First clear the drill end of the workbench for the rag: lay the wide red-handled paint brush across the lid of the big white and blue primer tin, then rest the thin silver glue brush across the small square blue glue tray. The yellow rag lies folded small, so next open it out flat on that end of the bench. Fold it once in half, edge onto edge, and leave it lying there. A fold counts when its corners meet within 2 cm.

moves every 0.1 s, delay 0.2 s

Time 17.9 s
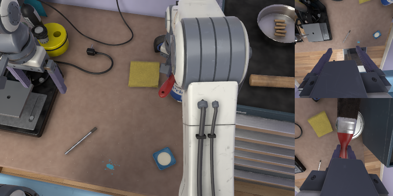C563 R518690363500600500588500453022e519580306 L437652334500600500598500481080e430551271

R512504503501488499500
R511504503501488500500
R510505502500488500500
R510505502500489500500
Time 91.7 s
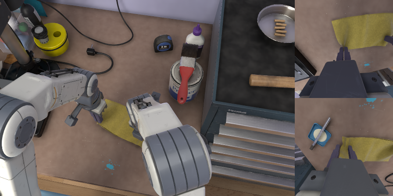C563 R495727327502600504413500550028e508609278 L456723342500600501589500454002e440607293

R492499491498498501500
R492499490498498501500
R492499490498498501500
R492499491498498501500
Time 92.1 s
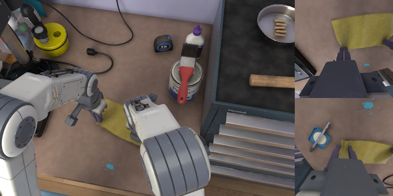C563 R492727325501600502412500548028e508608277 L456723342500600501589500454002e440607293

R493500492498498501500
R494501494498498501500
R495502495499498500500
R496505496
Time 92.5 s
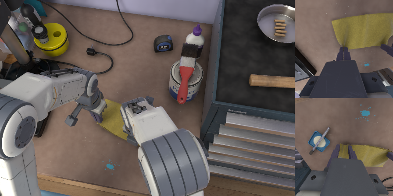C563 R490727322500600500411500546028e507608276 L456723342500600501589500454002e440607293

R498508497500498500500
R498510498
R499509499
R499506500
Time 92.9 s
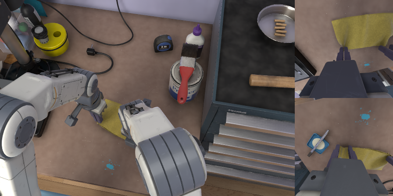C563 R489729321500600499410500544028e506609278 L456723342500600501589500454002e440607293

hold
hold
hold
R500501500
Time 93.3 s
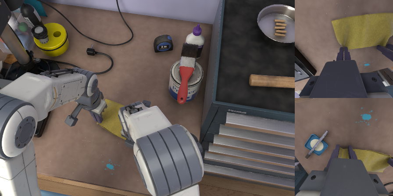C563 R489731321500600499410500544028e506609279 L456723342500600501589500454002e440607293

R500501501500500500495
hold
hold
R500500500
R500500500500500500494
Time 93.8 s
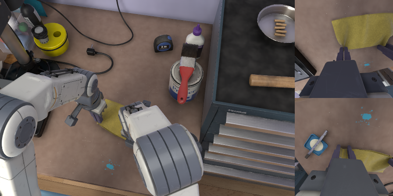C563 R489731321500600499410500544023e505610279 L456723342500600501589500454002e440607293

hold
hold
hold
R500500500500500500495
hold
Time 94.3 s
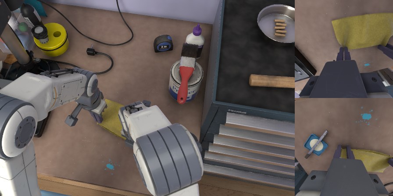C563 R489731321500600499410500544017e505610279 L456723342500600501589500454002e440607293

hold
hold
R500500500500500500497
hold
hold
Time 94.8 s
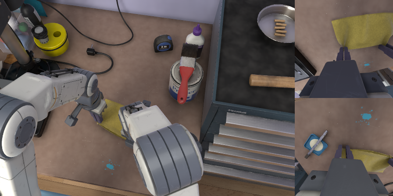C563 R489731321500600499410500544008e505610279 L456723342500600501589500454002e440607293

hold
R501500500500500500497
hold
R500500500500500500505
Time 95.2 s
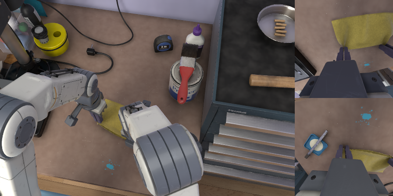C563 R489731321500600499410500544003e506610279 L456723342500600501589500454002e440607293

hold
R500500499500500500497
hold
R500500500
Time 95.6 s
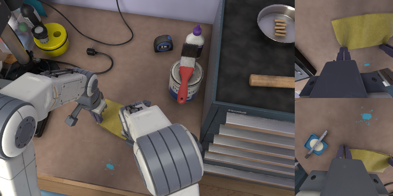C563 R489731321500600499410500544002e506610279 L456723342500600501589500454002e440607293

hold
hold
R500500500500500500504
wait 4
R500498500
R500496501
R500493502
R501491502
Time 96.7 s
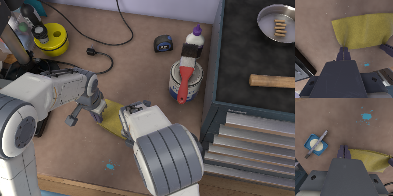C563 R489731321500600499410500544002e506609279 L456723342500600501589500454002e440607293

R501490503
R501489503
R500489503
R500490502
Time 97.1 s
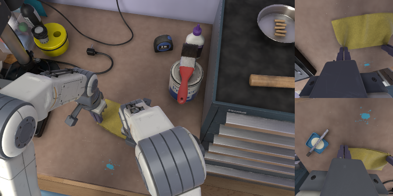C563 R489728322500600499410500544002e507608277 L456723342500600501589500454002e440607293

R500491502
R500493502
hold
R500498501
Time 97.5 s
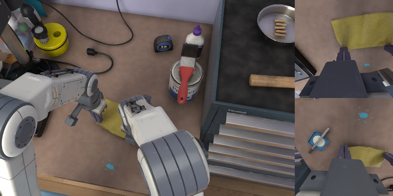C563 R489725323500600499410500544002e507608275 L456723342500600501589500454002e440607293

hold
hold
R500497501 L500497500
R500494502 L499495501
R500491504 L499492503
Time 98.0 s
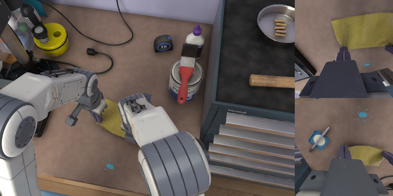C563 R489724323500600499410500544002e508607275 L456723342500600501589500454002e439607293

R500490505500499500500 L498491503500499500500
R500489505 L498489504
R500488505 L499488504
R500487506500499500500 L499487505500499500500
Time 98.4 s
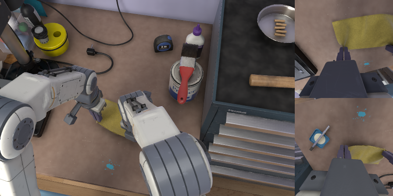C563 R489721324500600499410500544002e508607274 L456721343500600501589500454002e439607292

R500486507 L499486505
R500485508500498500500 L499485505500498501500
R500484509 L499484505
R500483509500498500500 L498483505500498500500
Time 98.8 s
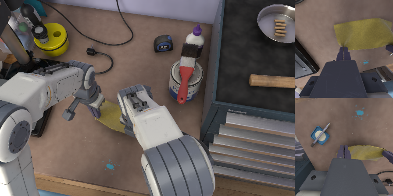C563 R489716326500600499410500543002e509606273 L455716344501600501590500455002e438606290

R499482509 L498482506500498500500
R498482509500498500500 L497482507500498500500
R498481509500498500500 L498482508500498500500
R498481510500497499500 L497481507500497500500
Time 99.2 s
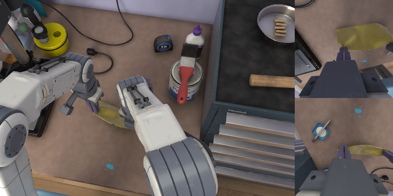C563 R489711329500600499409500541002e510606272 L455711346500600501591500458002e437605288

R499481511500497500500 L497480507500497500500
R498481511500497500500 L497480507500497500500
R499481511500496500500 L497480507500496500500
R499480512500496500500 L496480507500496500500
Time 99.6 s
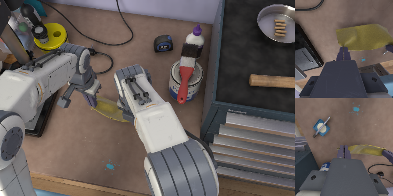C563 R488704333500600499407500538002e510606272 L454704349500600501592500460002e436605287

R500480513500496500500 L495480507500496500500
R500480513500496500500 L496480508500496500500
R499481513500495500500 L496481508500495500500
R499481514500495500500 L496481508500495500500
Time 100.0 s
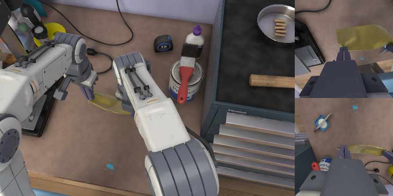C563 R488697337500600499406500533002e510606273 L452697351500600501594500465002e435604286

R498481514500496500500 L496481508500496500500
R498481513500496500500 L497481509500496500500
R498481513 L498481509500496500500
R499482513500497500500 L498482508500496500500
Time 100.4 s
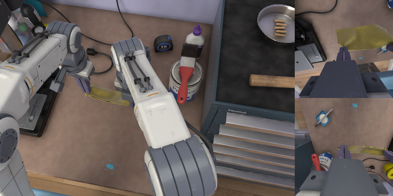C563 R487691342500600499404500528002e509607275 L451691354500600501595500470002e435604286

R499482513500497500500 L497482508500497500500
R499483513500497500500 L497483508500497500500
R499483513500497500500 L497484509500497500500
R499484512 L498484509
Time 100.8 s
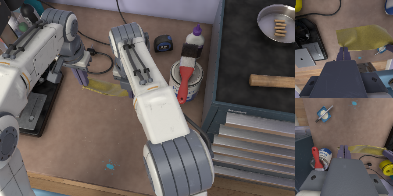C563 R487685346500600499403500525002e509608278 L450684357500600501596500474002e434605287

R499484512500498500500 L498485508500497501500
R499486511500498500500 L498486508
R499486511 L498487507500498500500
R499487511501498500500 L498488507500498500500
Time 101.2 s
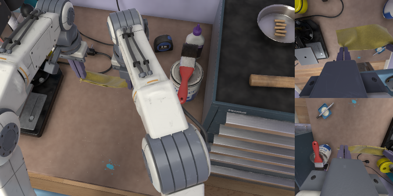C563 R487679350500600499402500522002e508610281 L450679360500600501597500477002e435605289

R499488510 L498488506500498500500
R499490510 L498489506500498500500
R499491509500499500500 L498490506500498500500
R499492508 L498492505
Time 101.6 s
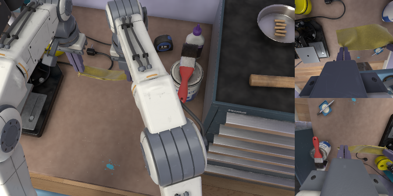C563 R486675354500600500402500520002e508612284 L449675362500600501598500479002e435606290

R499492507 L499494504
L499496503
hold
hold
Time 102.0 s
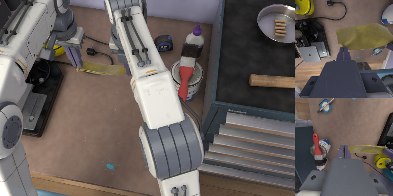C563 R486672357500600500402500519002e507613287 L448672364500600501598500480002e435606292

L500499500
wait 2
L500499500500499500509
hold
L499500500500500500509
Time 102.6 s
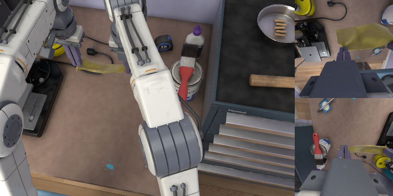C563 R486672357500600500402500519002e507614287 L448672364500600501598500481003e435606292

hold
L498500501
L498499501
L497499501
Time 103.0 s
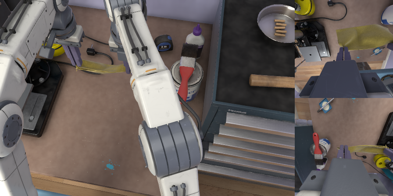C563 R486672357500600500402500519002e507614287 L448672364500600501598500481003e435606292

L497500500
hold
hold
hold
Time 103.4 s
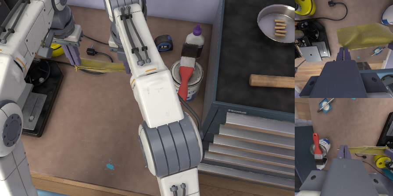C563 R486672357500600500402500519002e507614287 L447672364500600500598500481003e434606292

hold
hold
hold
hold
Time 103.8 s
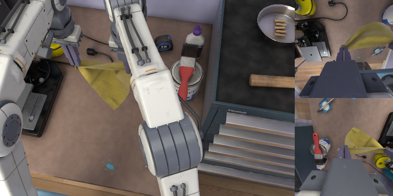C563 R486672357500600500402500519002e507614287 L447672364500600501598500481003e434606292

hold
hold
hold
hold
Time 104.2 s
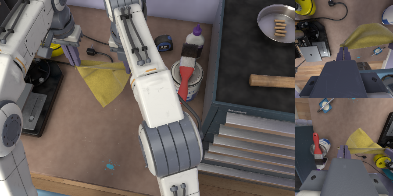C563 R486672357500600500402500519002e507614287 L447672364500600501598500481003e434606292

hold
hold
hold
hold
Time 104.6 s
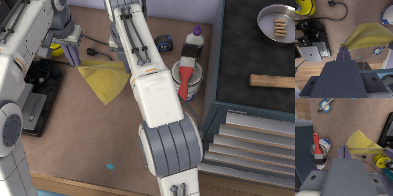C563 R486672357500600500402500519002e507614287 L447672364500600501598500481003e434606292

hold
hold
hold
hold
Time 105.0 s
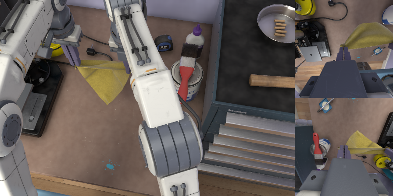C563 R486672357500600500402500519002e507614287 L447672364500600501598500481003e434606292

hold
hold
hold
hold
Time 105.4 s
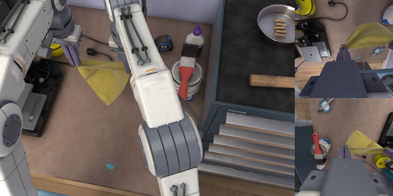C563 R486672357500600500402500519002e507614287 L447672364500600501598500481003e434606292

hold
hold
hold
hold
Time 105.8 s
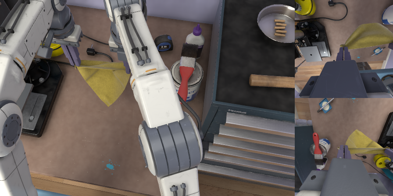C563 R486672357500600500402500519002e507614287 L447672364500600501598500481003e434606292

hold
hold
hold
hold
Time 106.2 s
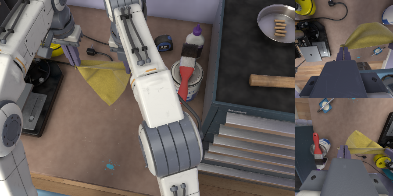C563 R486672357500600500402500519002e507614287 L447672364500600501598500481003e434606292

hold
hold
hold
hold
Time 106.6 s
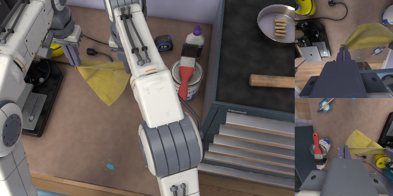C563 R486672357500600500402500519002e507614287 L447672364500600501598500481003e434606292

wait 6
L500500500500500500505
hold
hold
hold
hold
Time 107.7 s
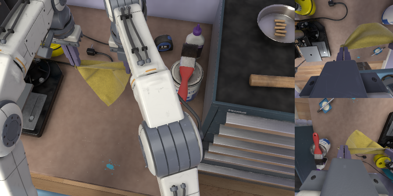C563 R486672357500600500402500519002e507614287 L447672364500600501598500481002e434606292

R500500500500499500509
hold
R500500500500500500509
hold
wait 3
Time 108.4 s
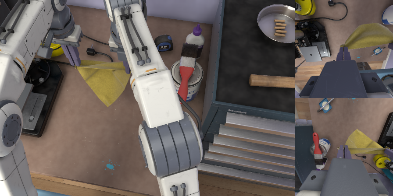C563 R486672357500600500402500519003e507614287 L447672364500600501598500481002e434606292

hold
hold
R501500500500500499509
R502500500
R502500500
R502500499
R503500499
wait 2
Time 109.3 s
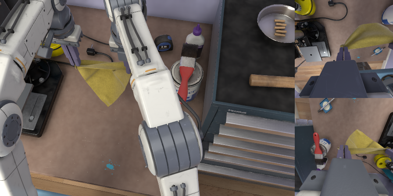C563 R486672357500600500402501519003e507613287 L447672364500600501598500481003e434606292

hold
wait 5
R500489495 L504490495
R498475488 L507476488
R495447473 L505447472
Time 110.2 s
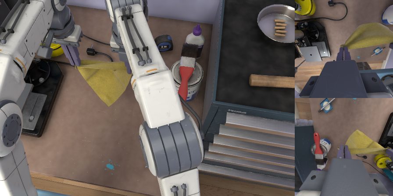C563 R487672357500600500402501519003e507613286 L447672364500600500598500481003e434606292

R493437465 L501436464
R497492490 L503491489
R502552518 L506553518
R501526508 L501528511
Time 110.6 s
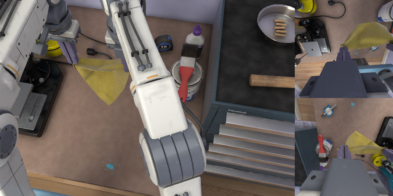C563 R485656349500600501402500519003e507610280 L448656356500600502598500481002e434604284

R496463480 L493464485
R497479489 L495479493
R504548521 L501545522
R508568534498500500500 L505566532
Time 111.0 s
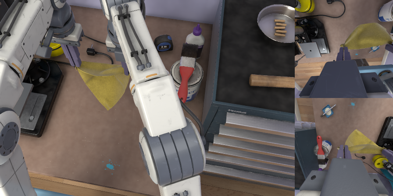C563 R485657348500600501402500519003e507609280 L448658357500600501598500481002e434604285

R506534522 L503533520
R502500508 L501501506
hold
hold
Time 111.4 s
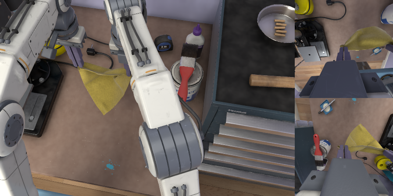C563 R487672356500600499402500519003e507613286 L449672364500600500598500481002e435607292

hold
hold
hold
hold
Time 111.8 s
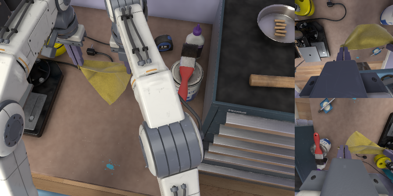C563 R487672357500600500402500519003e507613287 L449672364500600501598500481002e435607292

hold
hold
hold
hold
